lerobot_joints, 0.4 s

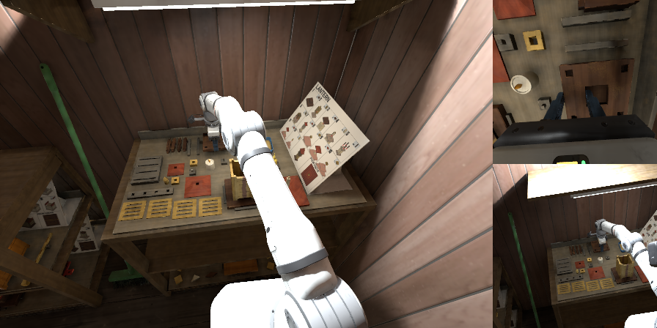R joints -17 66 46 0 68 -75, 768 211 60, 0 0 -100, 100 3 0, 41. Torso joints 530. Head -6 46. Camera 4 142 722, 69 -7 -72, -10 -100 0
{"j1.pos": -16.6, "j2.pos": 66.1, "j3.pos": 46.0, "j4.pos": -0.1, "j5.pos": 67.7, "j6.pos": -75.1, "grip.pos": 38, "t1.pos": 530.0, "pan.pos": -5.5, "tilt.pos": 46.4}

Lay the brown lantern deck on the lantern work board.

{"j1.pos": -16.6, "j2.pos": 66.2, "j3.pos": 46.4, "j4.pos": -0.1, "j5.pos": 67.1, "j6.pos": -75.1, "grip.pos": 30, "t1.pos": 530.0, "pan.pos": -5.5, "tilt.pos": 46.3}
